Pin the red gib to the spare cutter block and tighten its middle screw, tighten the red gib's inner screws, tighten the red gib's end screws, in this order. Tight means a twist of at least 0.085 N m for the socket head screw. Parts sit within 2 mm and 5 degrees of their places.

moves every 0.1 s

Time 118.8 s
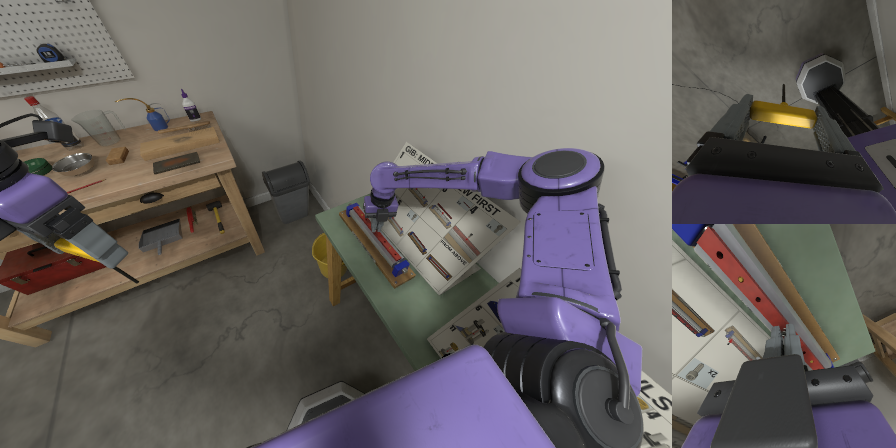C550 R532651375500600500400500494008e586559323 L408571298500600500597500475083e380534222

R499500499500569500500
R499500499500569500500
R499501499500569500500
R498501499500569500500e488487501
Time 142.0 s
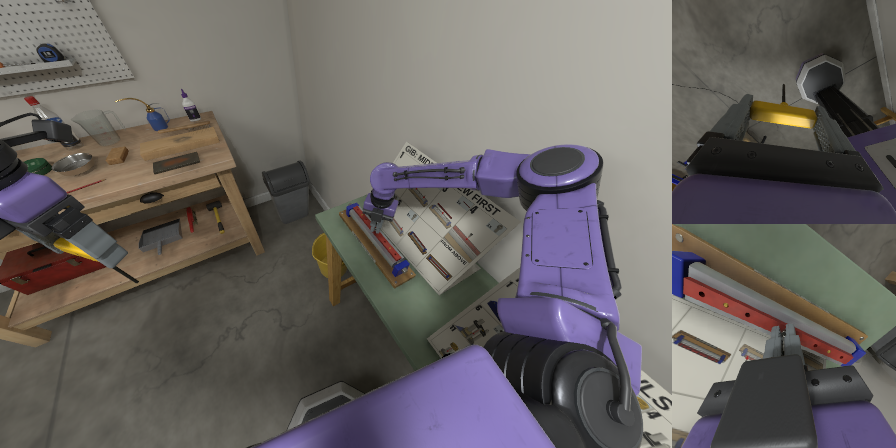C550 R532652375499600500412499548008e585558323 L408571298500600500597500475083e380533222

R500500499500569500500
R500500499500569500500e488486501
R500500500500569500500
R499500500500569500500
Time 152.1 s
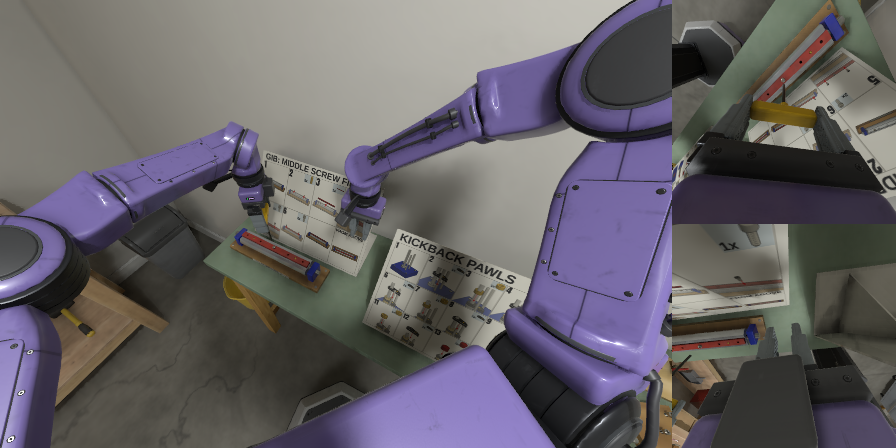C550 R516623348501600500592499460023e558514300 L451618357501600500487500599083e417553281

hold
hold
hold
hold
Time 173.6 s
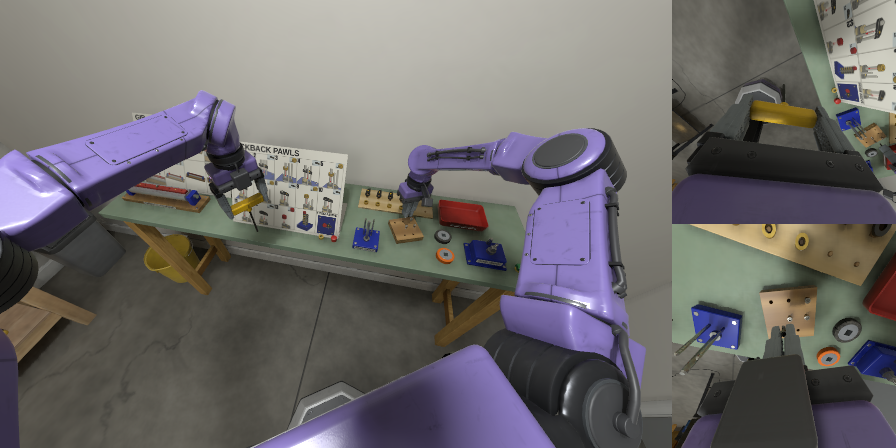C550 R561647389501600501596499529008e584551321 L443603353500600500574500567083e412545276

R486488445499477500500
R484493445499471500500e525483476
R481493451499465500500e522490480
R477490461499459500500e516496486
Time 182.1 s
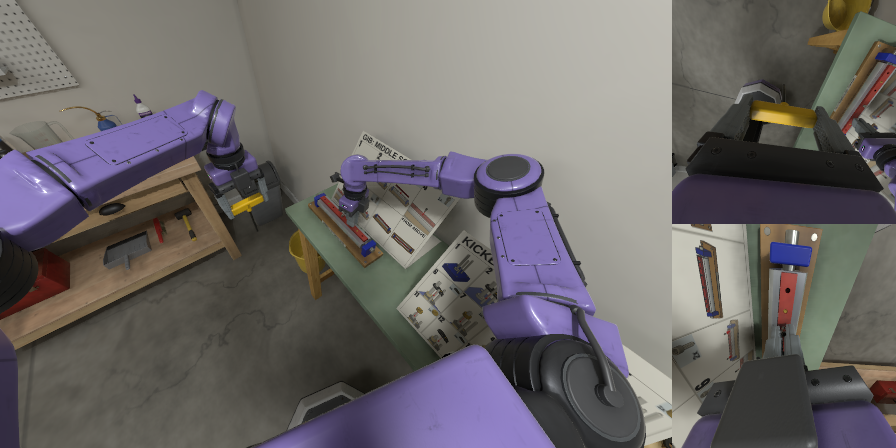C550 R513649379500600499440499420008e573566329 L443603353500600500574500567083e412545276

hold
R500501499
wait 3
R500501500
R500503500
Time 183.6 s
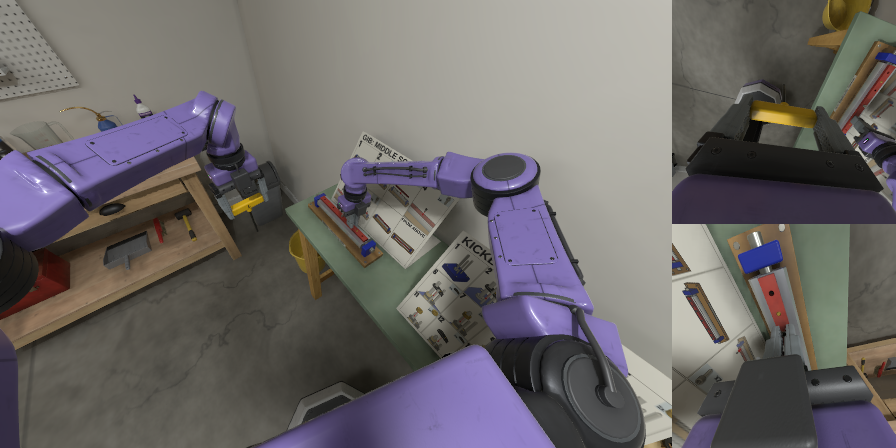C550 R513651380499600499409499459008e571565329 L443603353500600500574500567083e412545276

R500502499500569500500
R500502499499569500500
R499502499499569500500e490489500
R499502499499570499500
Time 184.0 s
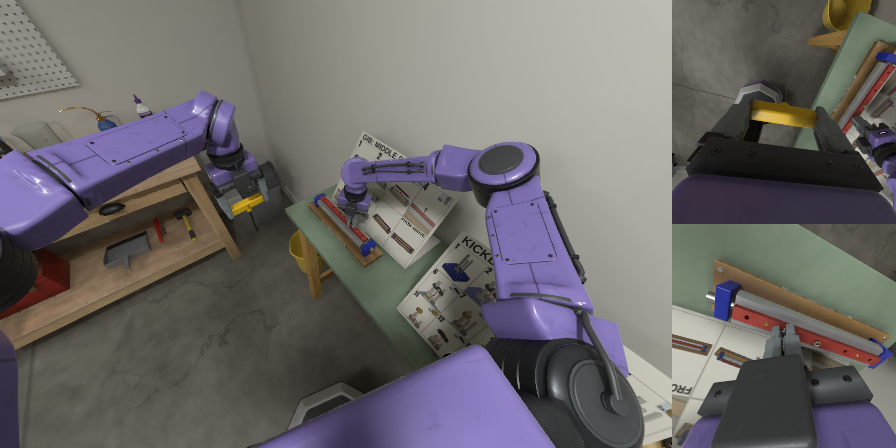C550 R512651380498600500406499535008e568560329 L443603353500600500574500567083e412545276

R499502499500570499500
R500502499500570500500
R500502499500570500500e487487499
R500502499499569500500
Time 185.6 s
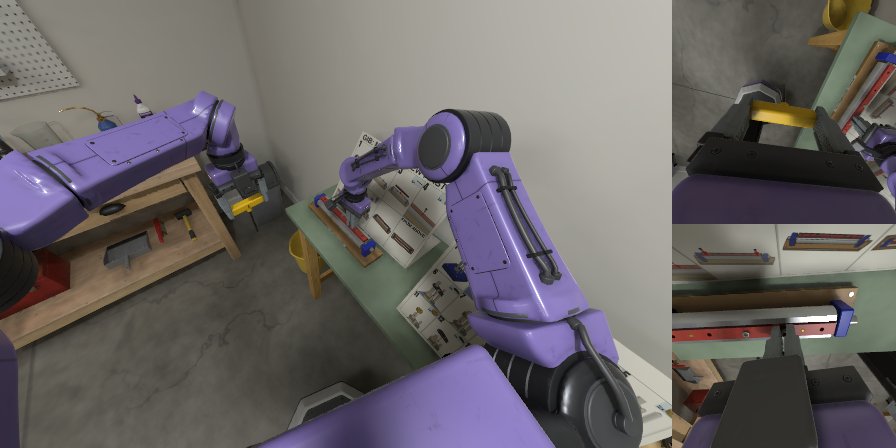C550 R514652381500600499562499421008e540543323 L443603353500600500574500567083e412545277

R500502500500569499500
R500502500500569499500e478500493
R500502500500570499500
R500502500500566500500
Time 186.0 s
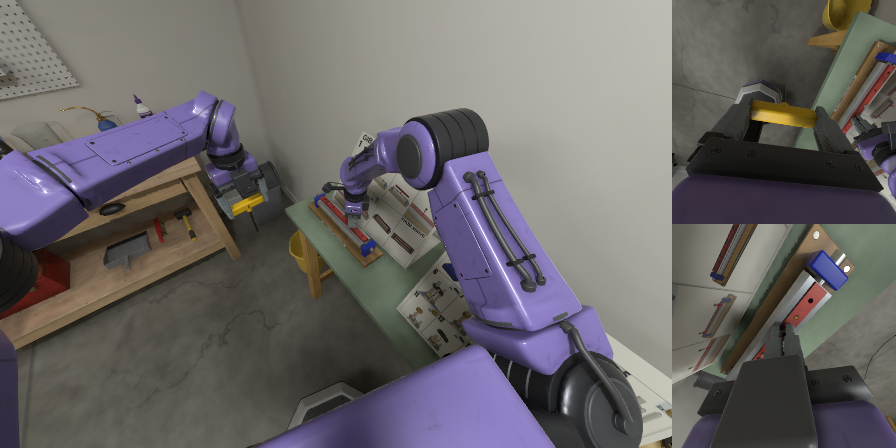C550 R514652380500600499478499403008e532542320 L443603353500600500574500567083e412545277

R500501500500545500500
hold
hold
hold
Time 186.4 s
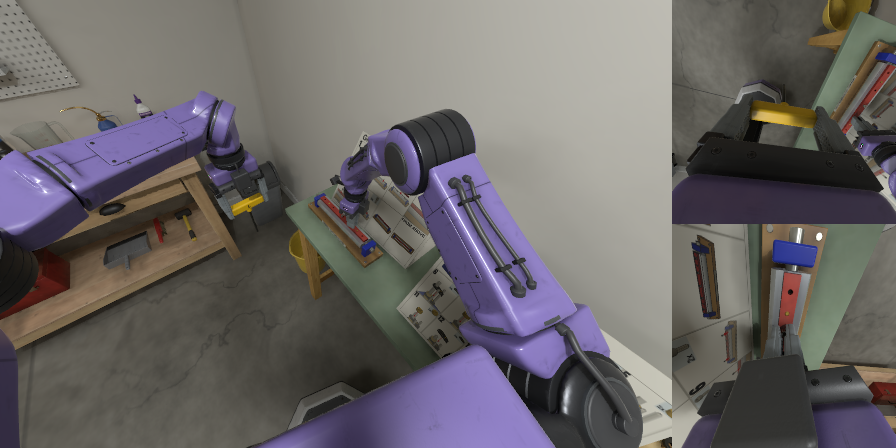C550 R513652380499600499442499419008e529543319 L443603353500600500574500567083e412545276

R500501500500500500515
R500501500500500500510
hold
hold
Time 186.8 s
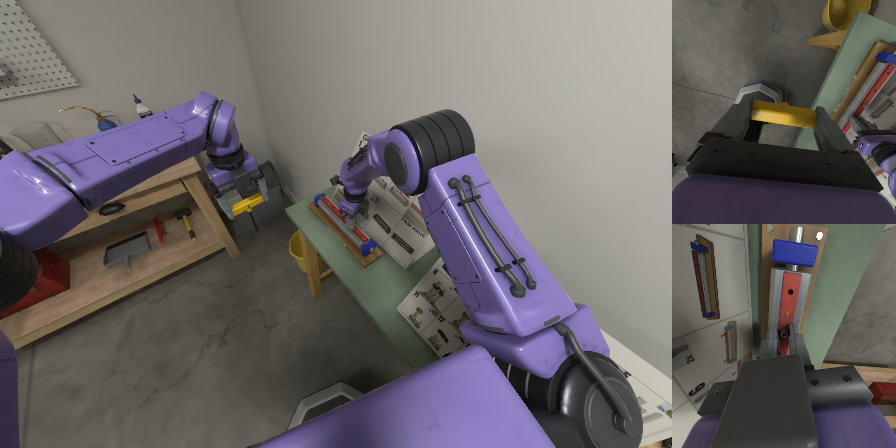C550 R513652380499600499442499419018e529543319 L443603353500600500574500567083e412545276

R500500499500496500500
R500500499500476500500
R500500500500452500500
R500500500500436500500
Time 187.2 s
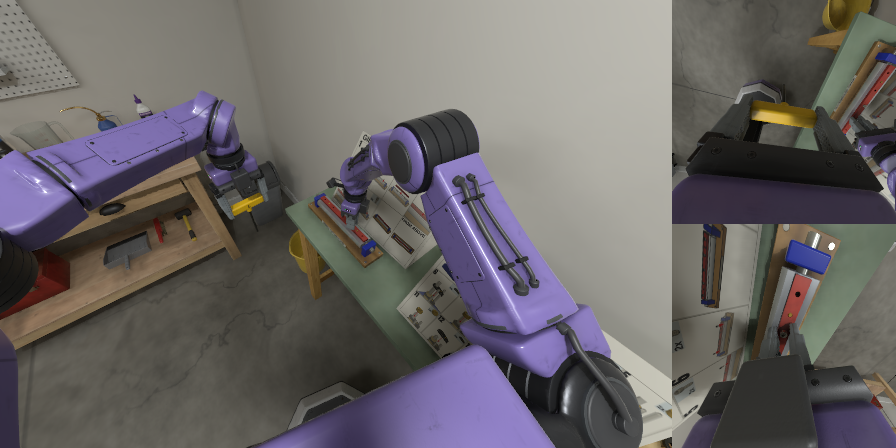C550 R513652380500600499457499410018e531543320 L443603353500600500574500567083e412545276

R500500500500432500500
R500499499500431500500e524501508
R501499500500431500500
R501500500500431500500
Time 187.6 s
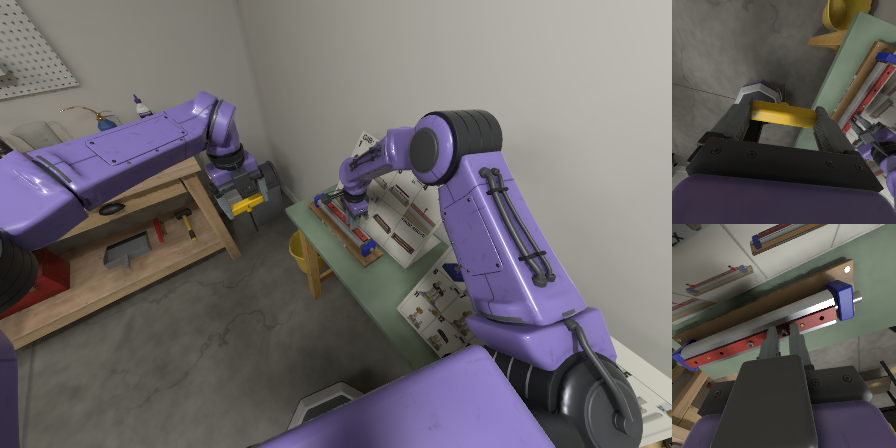C550 R514652380501600499552499415018e539543322 L443603353500600500574500567083e412545276

R500500500500432501500
R500500500500432501500
R500500500500431500500e525508507
R500501499500431500500
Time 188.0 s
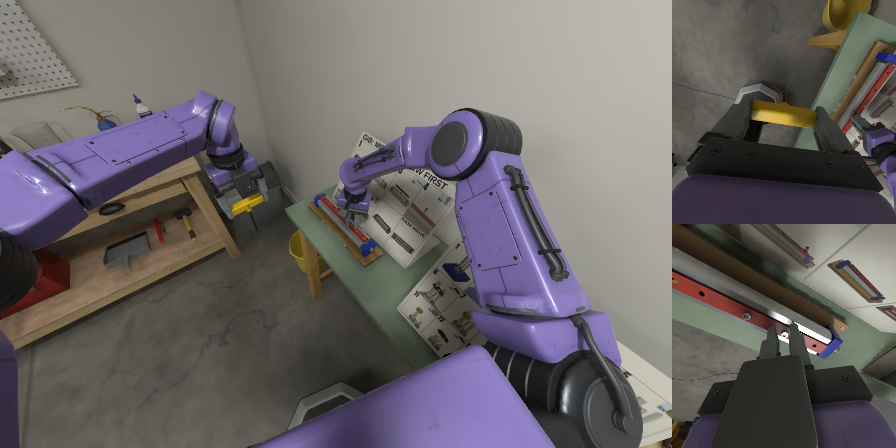C550 R514652381501600500599499487018e548545325 L443603353500600500574500567083e412545276

R500500500500431500500
R500500500500432500500
R500500500500432500500
R500500500500432500500e522514504
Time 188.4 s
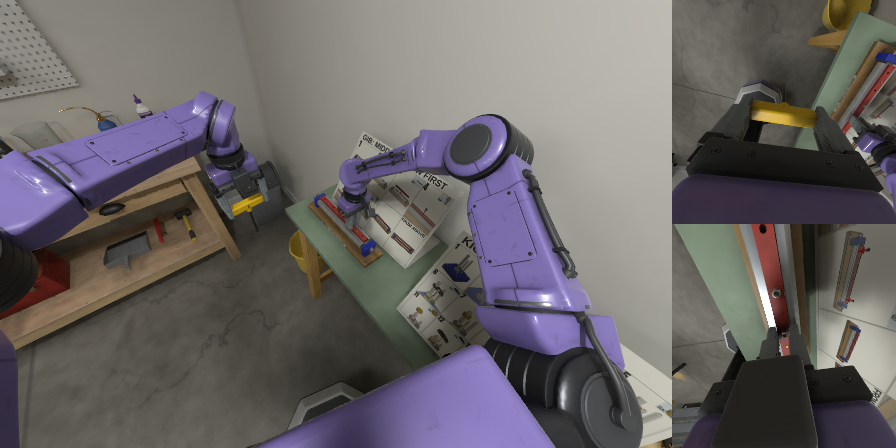C550 R513652381501600500572499569018e555549327 L443603353500600500574500567083e412545276

R500500499500431500500
R501499500500431501500
R501500499500431501500
R500500500500431500500
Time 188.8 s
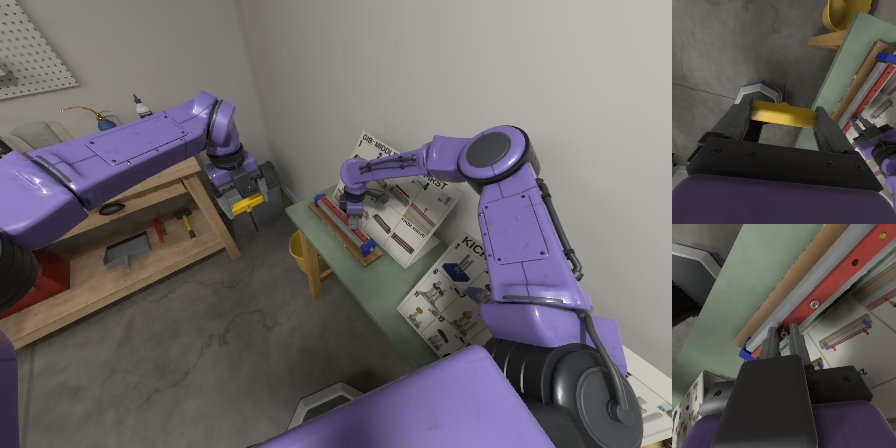C550 R512652381500600500502500600018e563554328 L443603353500600500574500567083e412545276

R499501499500431500500e514516502
R499500500500432500500
R500500500500432501500
R500500500501431501500
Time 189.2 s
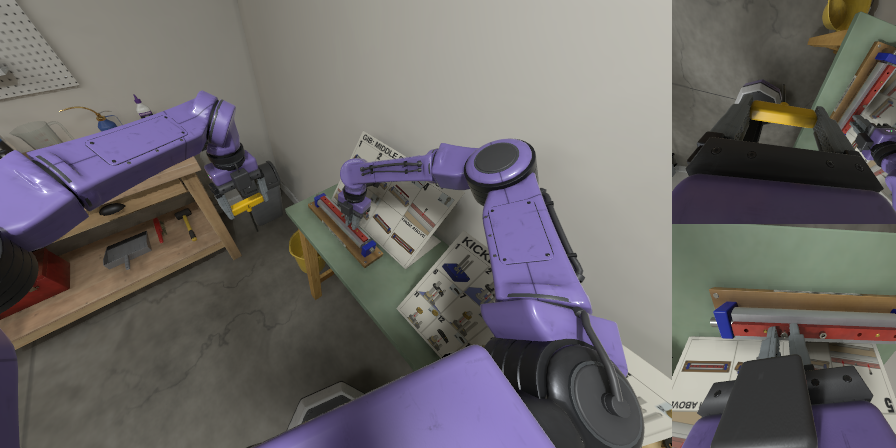C550 R512652380499600499417500556018e567560329 L443603353500600500574500567083e412545276

R500500500501431501500e512514500
R500500499501431500500
R500500500500431500500
R500500500500431500500e507513500
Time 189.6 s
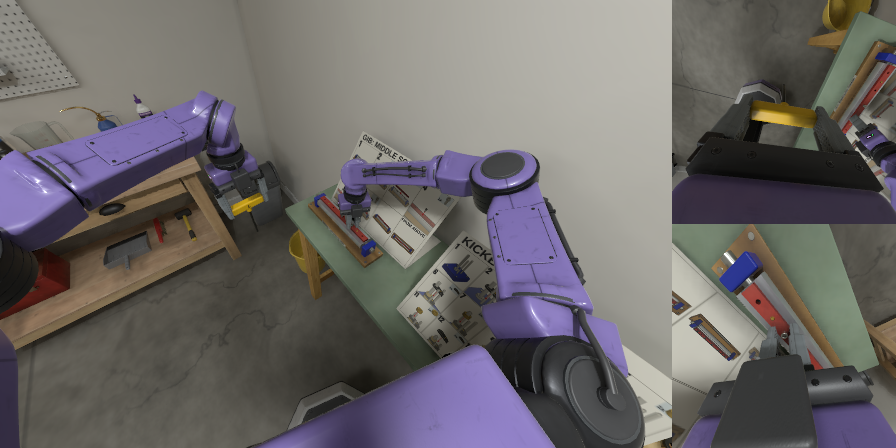C550 R513652379499600499405499470018e571564329 L443603353500600500574500567083e412545276

R500500500500436500500
R500500500500456500500
hold
R500500500500495500500
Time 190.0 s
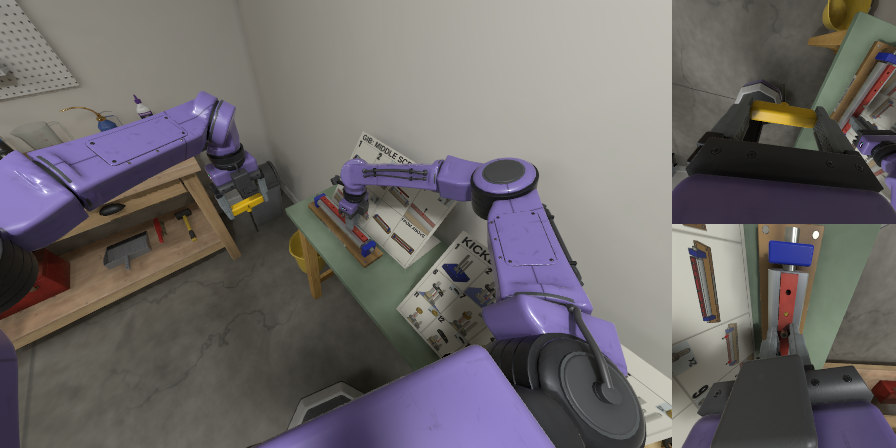C550 R513652379500600499438499421018e572568329 L443603353500600500574500567083e412545276

hold
hold
R501500500500500500482
hold
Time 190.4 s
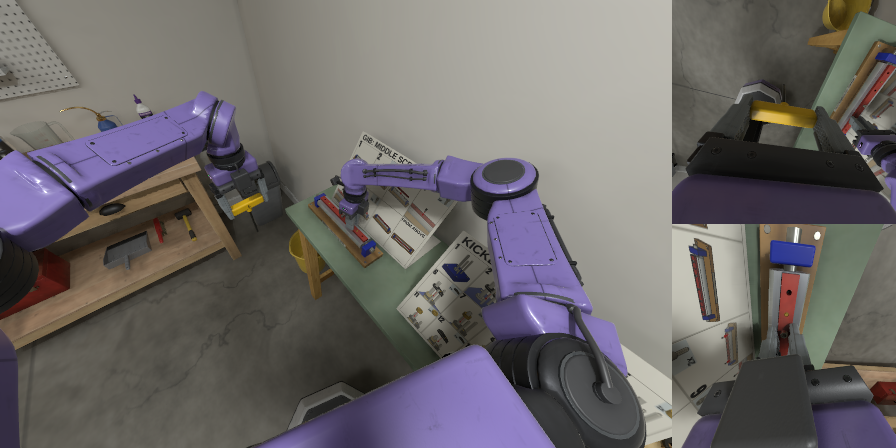C550 R513652379500600499440499420018e572568329 L443603353500600500574500567083e412545276

hold
R500499499
R500499499500505500500
R500499500500525500500e499498500
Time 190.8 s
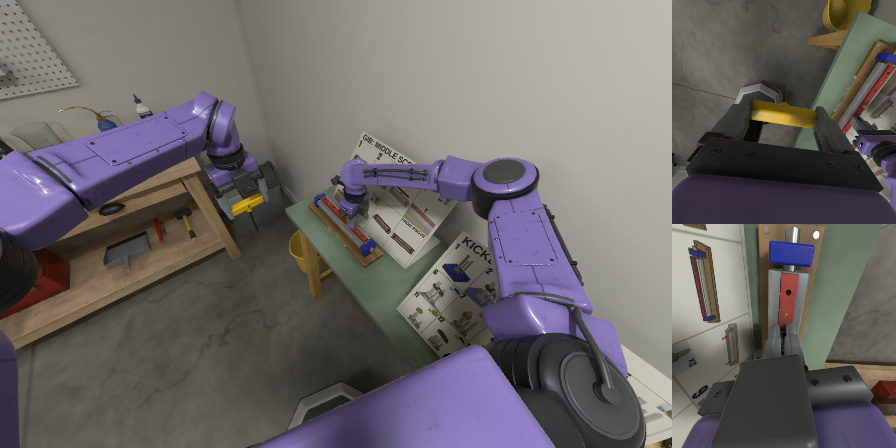C550 R513652379500600499439499421008e572568329 L443603353500600500574500567083e412545276

R500499500500548500500
R500500500500564500500
R500500500500568500500e495488499
R500500500500569500500
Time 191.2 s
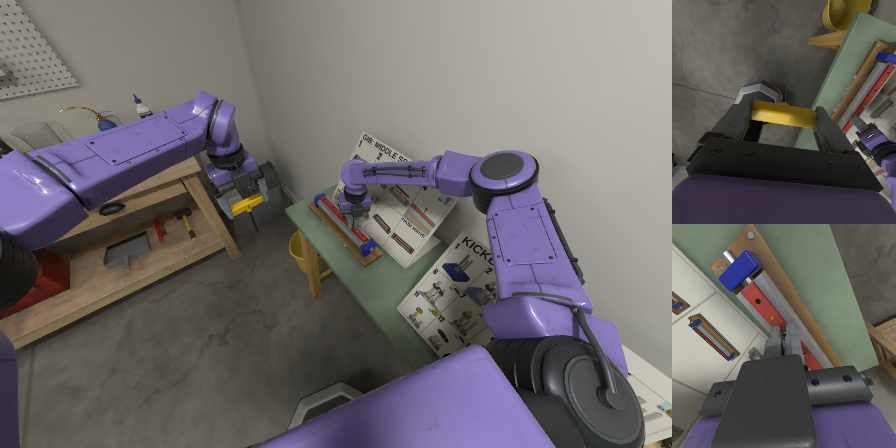C550 R513652380499600499402499481008e570564329 L443603353500600500574500567083e412545276

R500500500500569499500
R500500500500569499500
R500500500500569499500e490487499
R500499500500569500500
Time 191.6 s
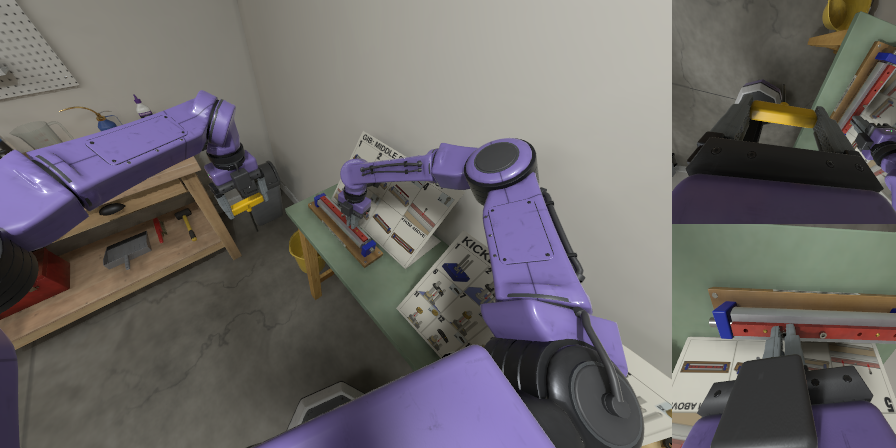C550 R512652380499600500424499564008e567559329 L443603353500600500574500567083e412545276

R500499500500569500500
R500499500500568500500
R500499500499568499500e485487498
R500500500499569499500
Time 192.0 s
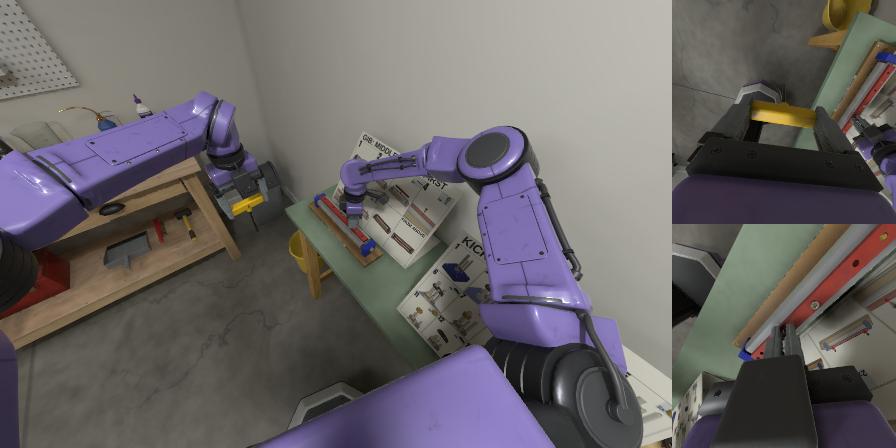C550 R512652381500600500513500599008e562554328 L443603353500600500574500567083e412545276

R500500500500569499500
R500500500500569500500
R500500500500569500500e482488496
R500500499500569500500
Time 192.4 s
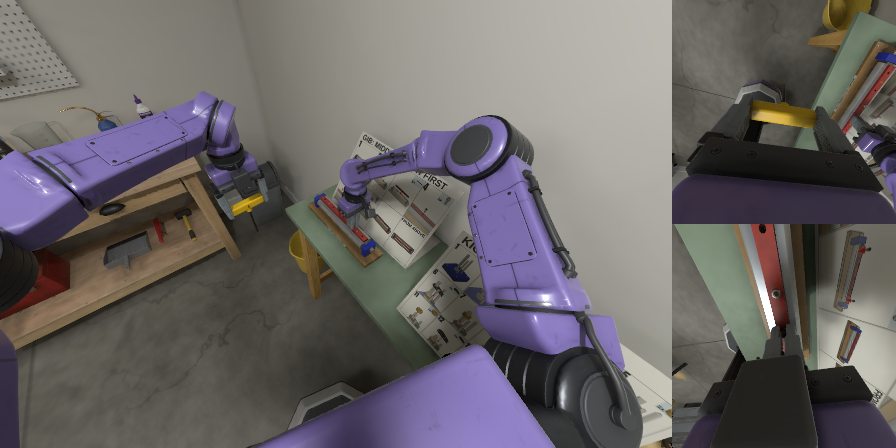C550 R513652381500600500586500551008e555549327 L443603353500600500574500567083e412545276

R499499499500569499500
R499499499500568499500
R499499499500568499500e479492494
R499499499500568500500
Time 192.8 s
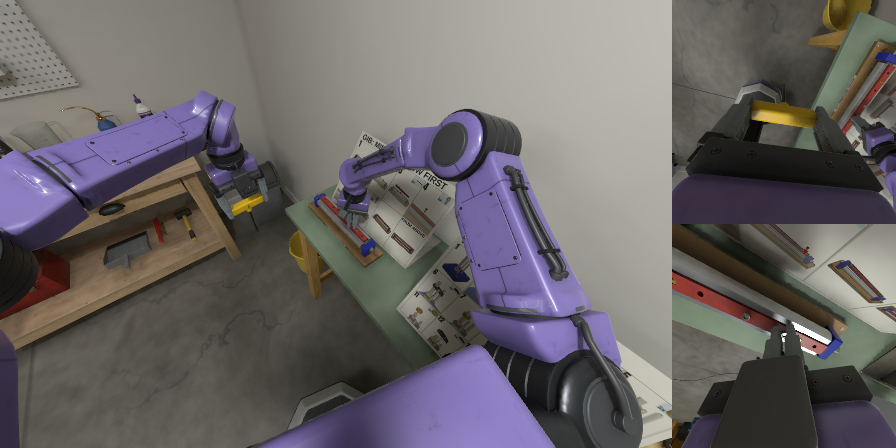C550 R514652381501600500594499466008e547545324 L443603353500600500574500567083e412545276

R499499499500569500500
R500500499500569500500
R500500499500569500500
R500500499500569500500
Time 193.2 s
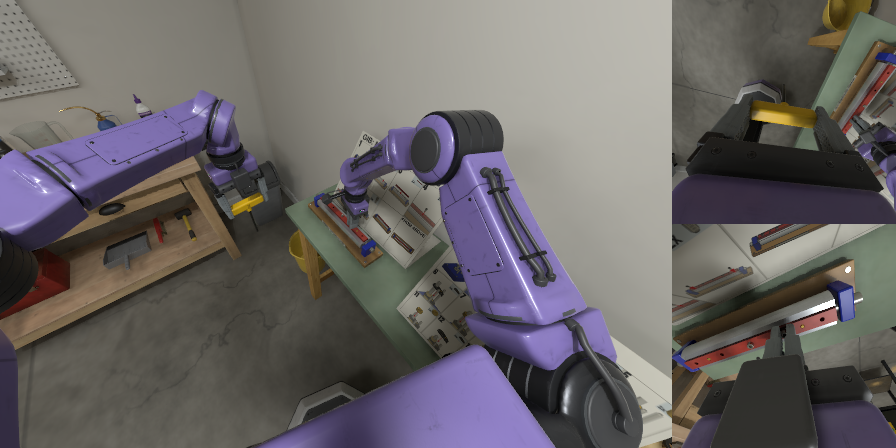C550 R514652380500600499542499409008e538543322 L443603353500600500574500567083e412545276

R500500499500568499500
R500500500500568499500e479500493
R500500500500564499500
R500500500500544500500
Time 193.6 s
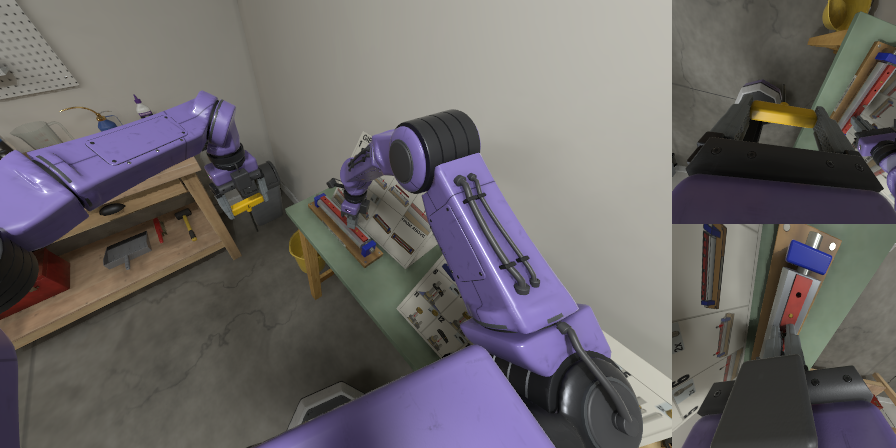C550 R513653380500600499457499410008e531543319 L443603353500600500574500567083e412545276

R500500500500521500500
hold
hold
hold
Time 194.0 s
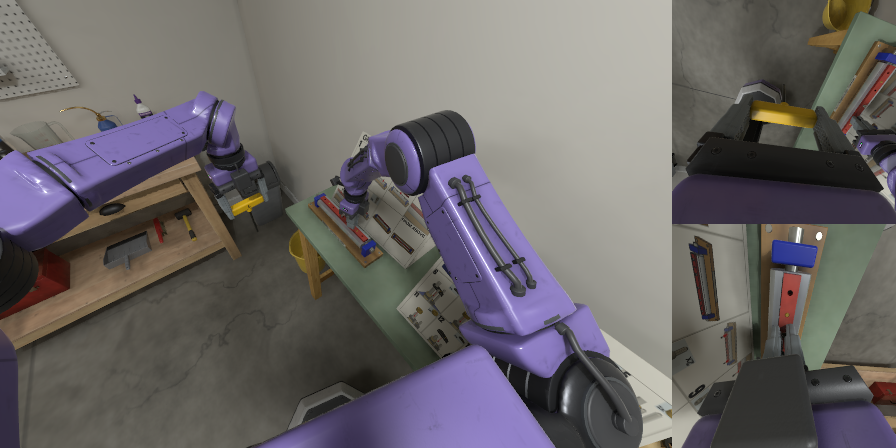C550 R513653380499600499441499419008e529543319 L443603353500600500574500567083e412545276

R500500500500499500514
R500500500500500500510
hold
R500500499500500500500
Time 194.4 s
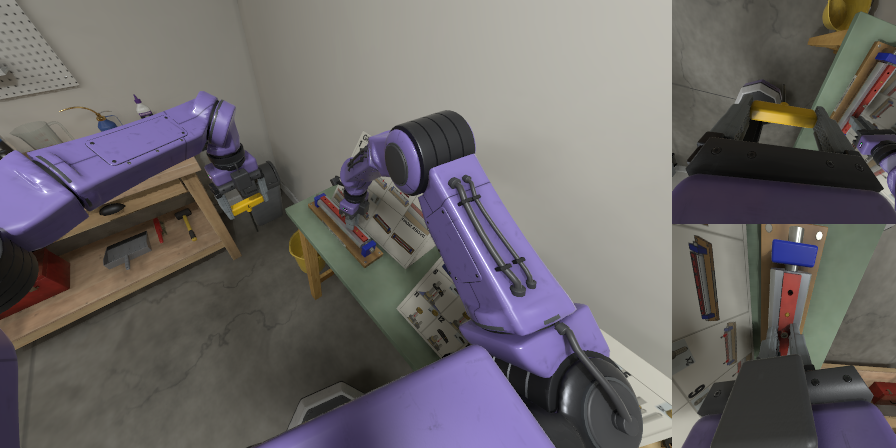C550 R513653380499600499441499419018e529543319 L443603353500600500574500567083e412545276

R500499499500486500500
R500499499500463500500
R500499500500443500500
R500500500500433500500
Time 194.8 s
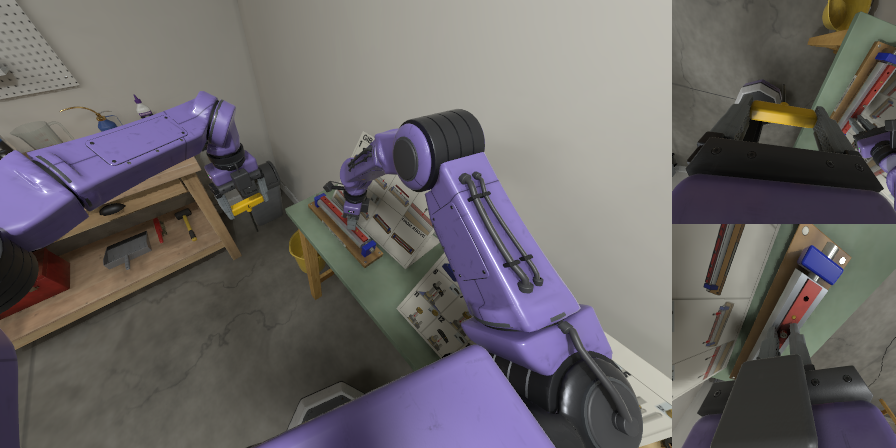C550 R514652380500600499487499401018e532543320 L443603353500600500574500567083e412545276

R500500500500431500500
R500500500500431501500e525502508
R500500500500431501500
R500500500500431500500
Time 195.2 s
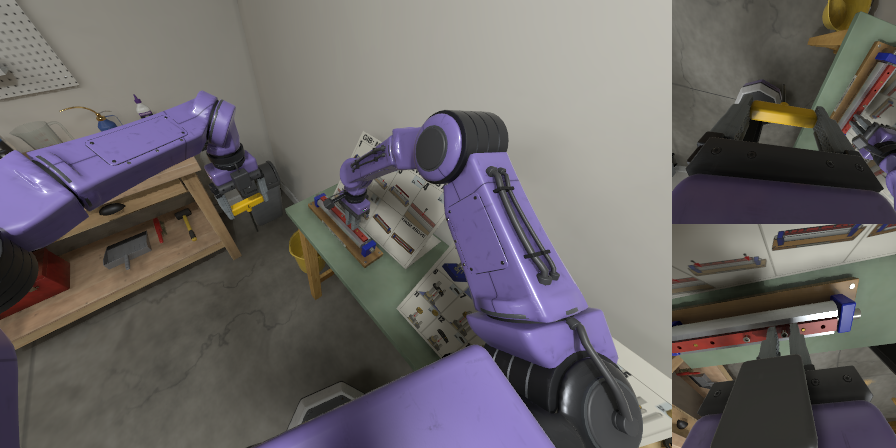C550 R514652380500600499570499429018e541543323 L443603353500600500574500567083e412545276

R500500500500431500500
R500500500500432500500e525508507
R500500500500432500500
R500500500500432500500
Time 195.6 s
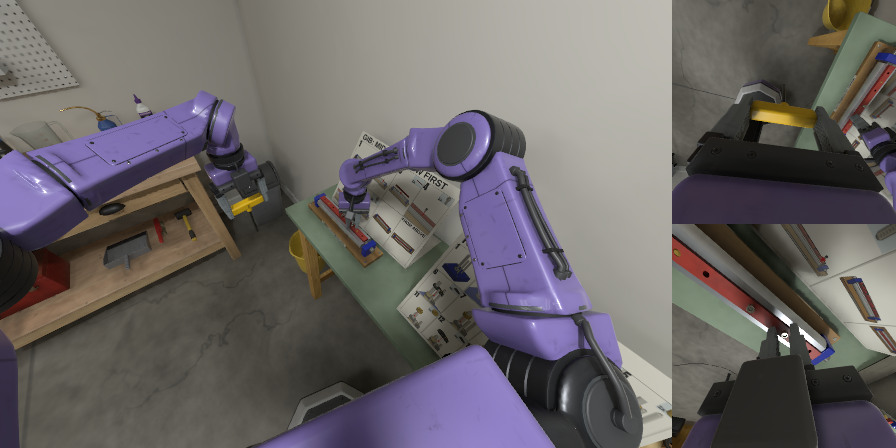C550 R513652381501600500600499509018e549546325 L443603353500600500574500567083e412545276

R500500499500431500500
R500500499500431501500
R500499499500431501500e523514505
R500500500500431500500
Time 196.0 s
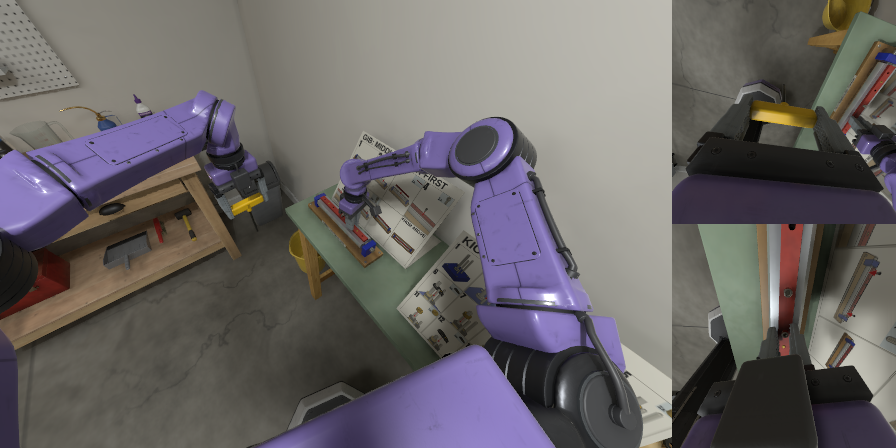C550 R513652381500600500555500584018e557550327 L443603353500600500574500567083e412545276

R500500500500432500500
R500500500500432500500
R500500500500432500500e517516503
R500500499500431500500
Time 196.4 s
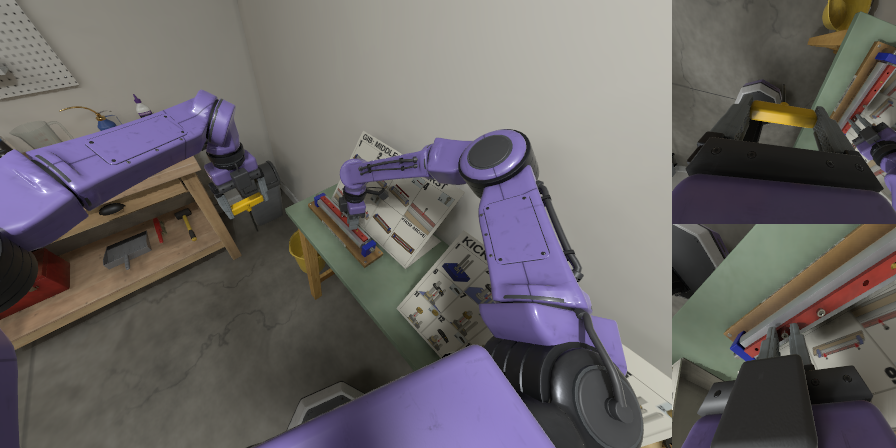C550 R512652380500600500480500598018e563555328 L443603353500600500574500567083e412545276

R500500500500431501500
R500500500500431501500
R500500500501431501500e512515501
R500500500501431500500
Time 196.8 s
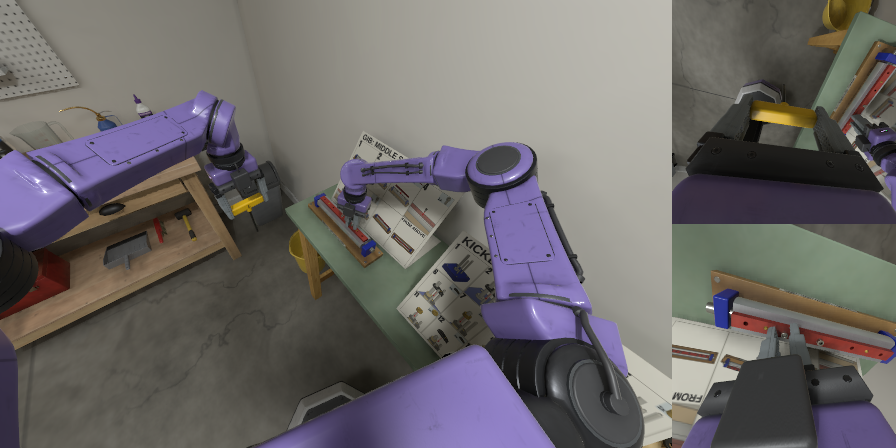C550 R512652380499600500407499536018e568560329 L443603353500600500574500567083e412545276

R500500500500431500500
R500500500500431500500
R500500500500432501500e509514500
R500500500500432501500
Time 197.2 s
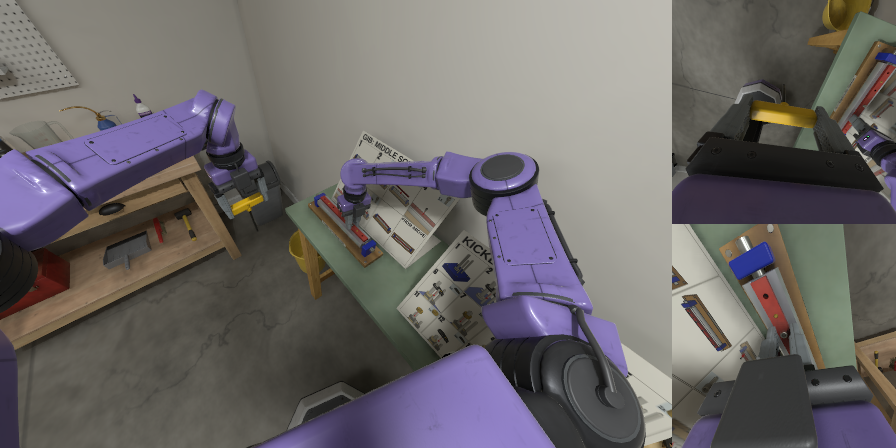C550 R513652379499600499409499459018e571565329 L443603353500600500574500567083e412545276

R501500500500445500500
R500500499500468500500
R500499500
hold
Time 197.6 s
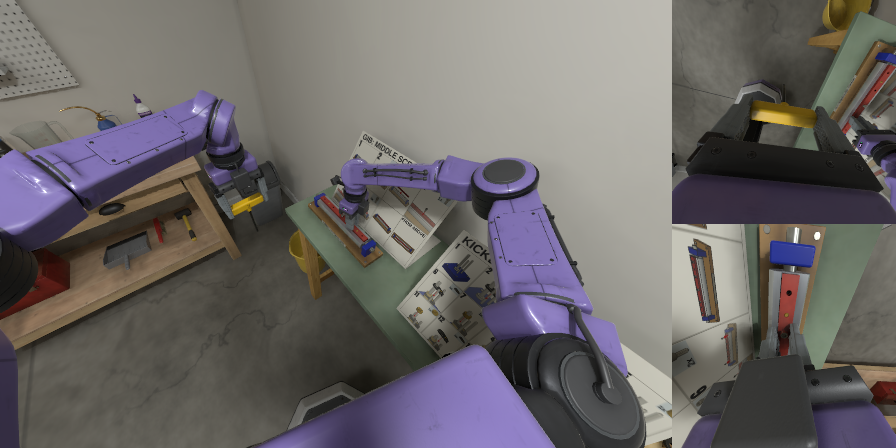C550 R513652379500600499440499420018e572568329 L443603353500600500574500567083e412545276

hold
hold
R500500500500500500482
hold
hold
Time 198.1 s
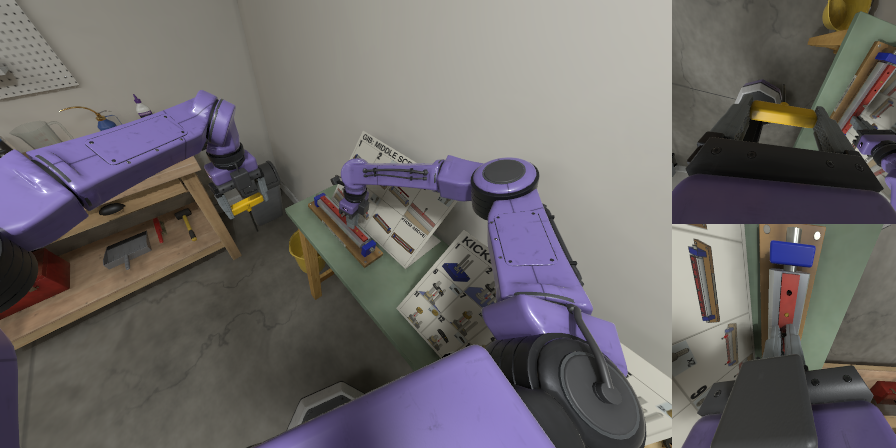C550 R513652380500600499440499420008e572568329 L443603353500600500574500567083e412545276

hold
R500500499500513500500
R500500499500537500500e499496500
R500500499500558500500
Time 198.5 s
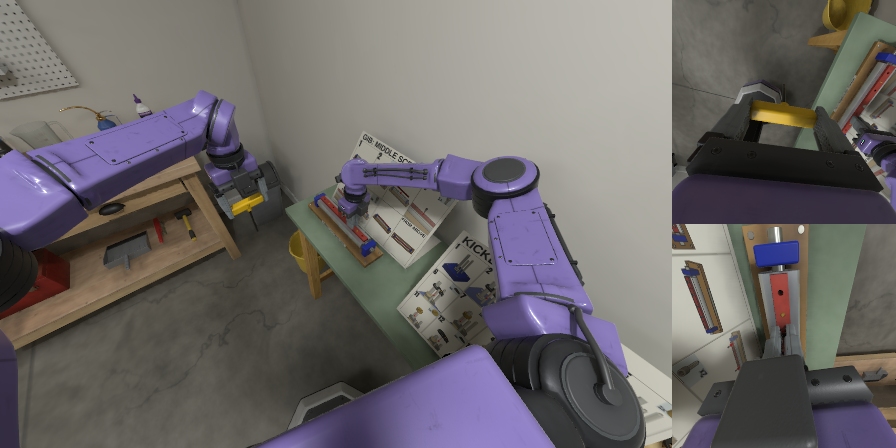C550 R513652379499600499420499441008e572567329 L443603353500600500574500567083e412545276

R500500500500567500500
R500500500500568500500e492489501
R500500500500569499500
R500500500500569499500
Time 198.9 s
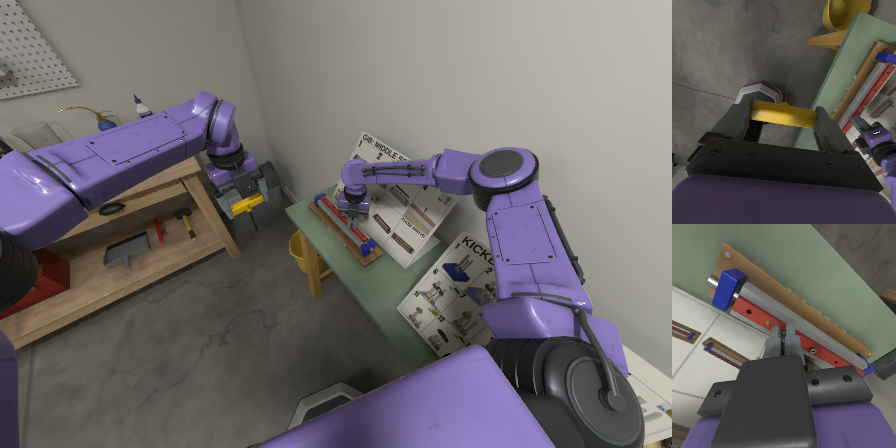C550 R512652380499600500403499525008e570563329 L443603353500600500574500567083e412545276

R500500500500569499500e490486499
R500500500500569500500
R500500500500569500500
R500500500499569500500
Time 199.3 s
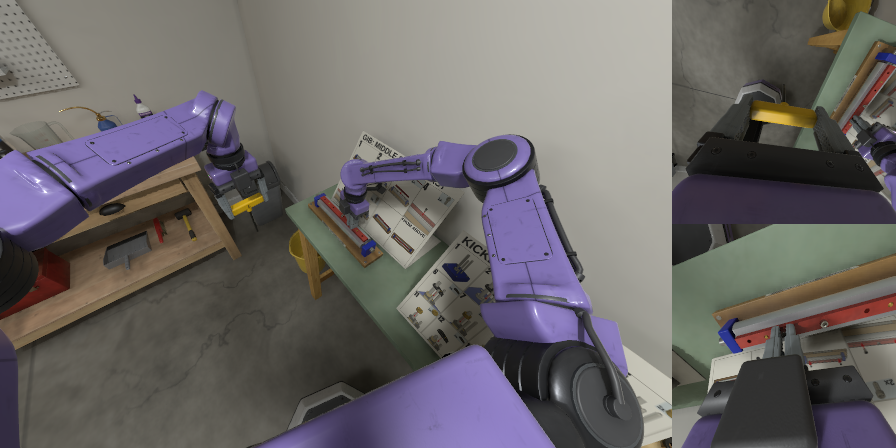C550 R512652380499600501449499586008e566557329 L443603353500600500574500567083e412545276

R500500500499568499500e486487498
R500500500499568499500
R500500499500569499500
R500500499500569500500
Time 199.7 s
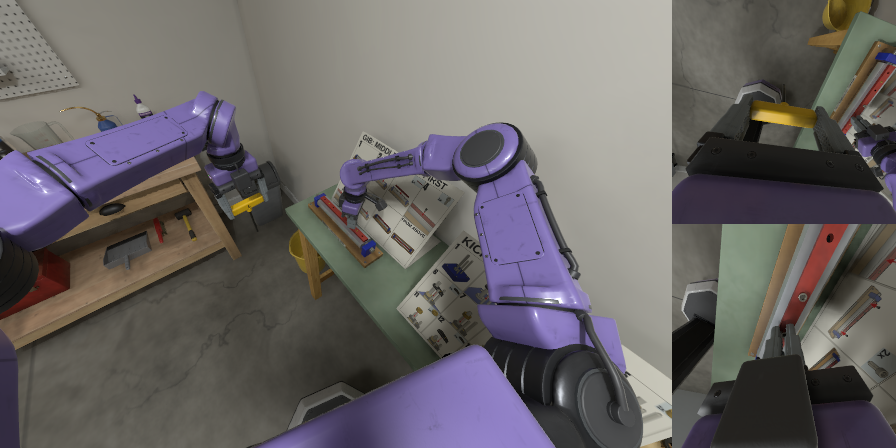C550 R512653381500600500535500594008e560552328 L443603353500600500574500567083e412545276

R500500499500569500500e482488497
R500501499500569500500
R500501499500569499500
R500501499499569499500
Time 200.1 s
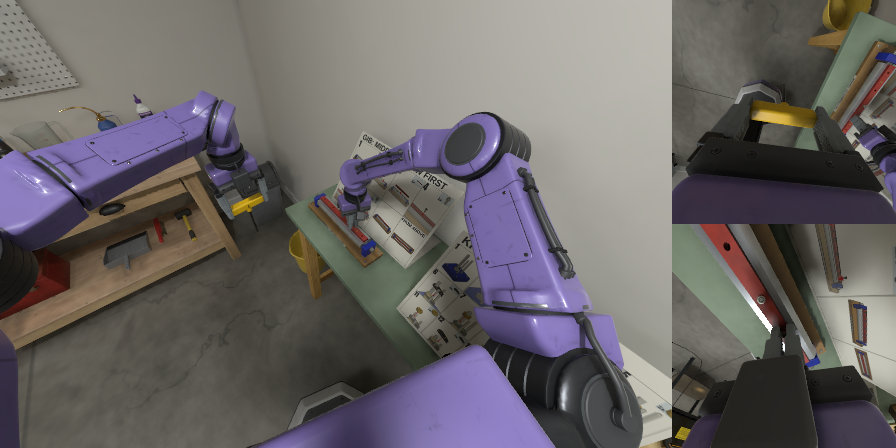C550 R513653381501600500598499520008e552547326 L443603353500600500574500567083e412545276

R500500499499568500500e479492495
R500500499500568500500
R500500499500569500500
R500500499500569499500
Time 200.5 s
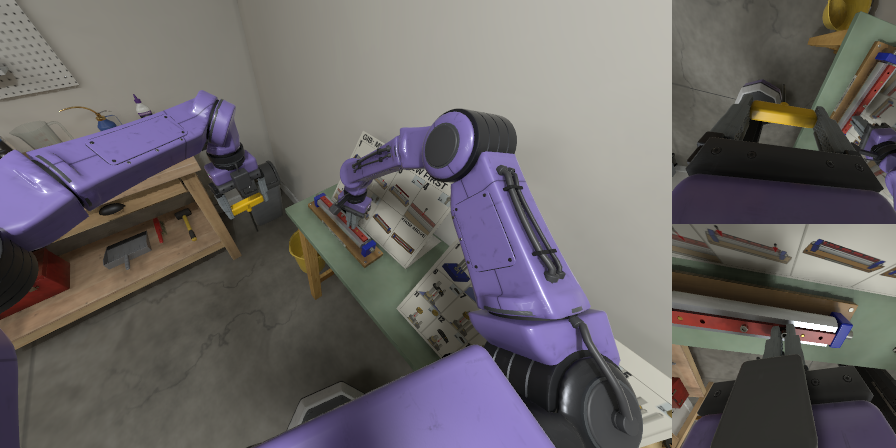C550 R514652380500600499577500436008e544544324 L443603353500600500574500567083e412545276

R500500499500569499500e478497494
R500500499500568499500
R499500499500568500500
R500500499500568500500
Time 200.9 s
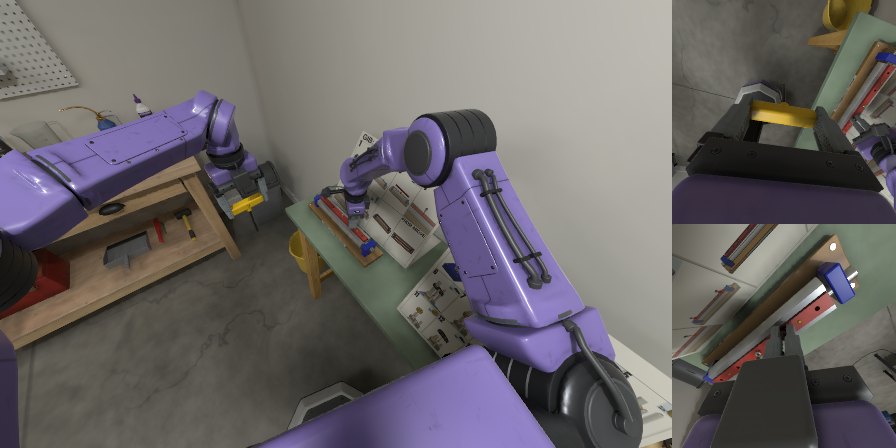C550 R514652380500600499499499400008e536542321 L443603353500600500574500567083e412545276

R500500500500569500500
R500500500500556499500
R500500500500532499500
hold
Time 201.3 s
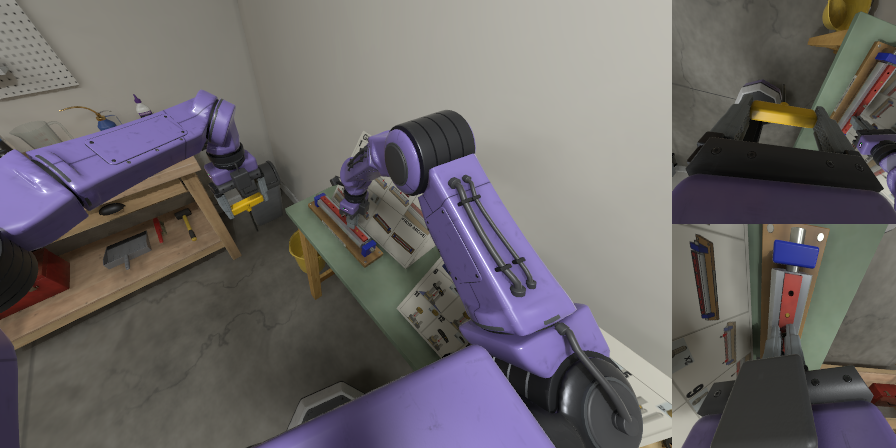C550 R513652380500600499442499419008e529543319 L443603353500600500574500567083e412545276

hold
hold
R500500500500500500514
R500500500500500500510
hold
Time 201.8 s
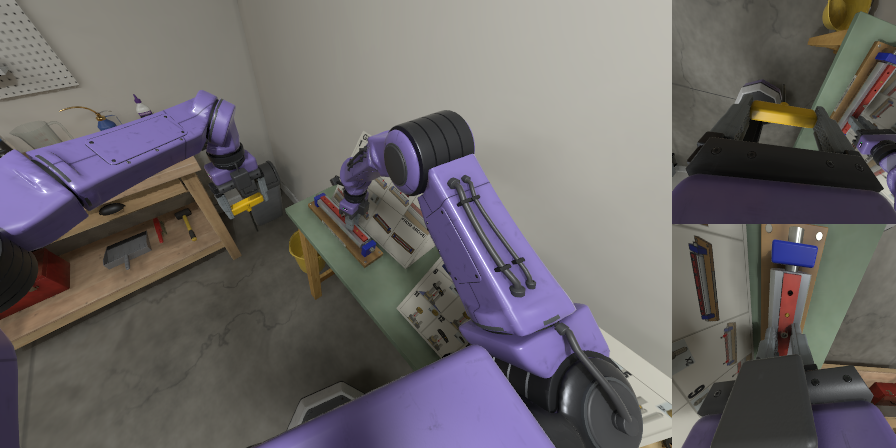C550 R513652380500600499441499419021e529543319 L443603353500600500574500567083e412545276

hold
R500500499500486500500
R500500499500463500500
R500500500500442500500e520499508
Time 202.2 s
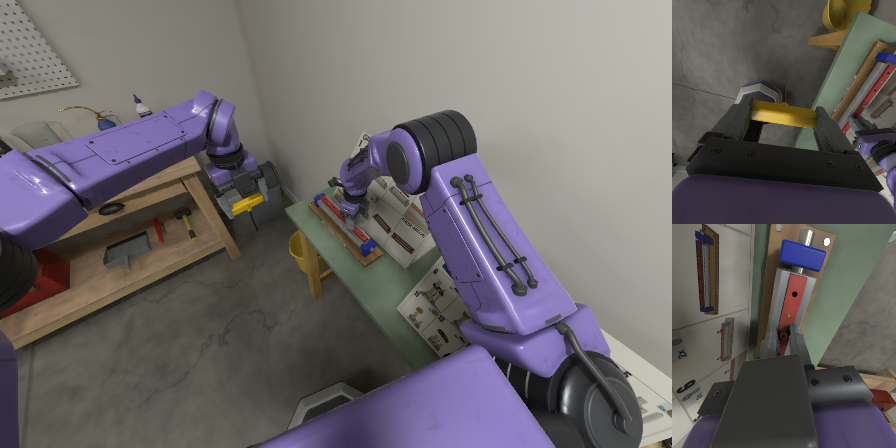C550 R513653379500600499457499409018e530543319 L443603353500600500574500567083e412545276

R500500500500433501500
R500499500500431501500
R501499500500432501500
R500499500500432500500
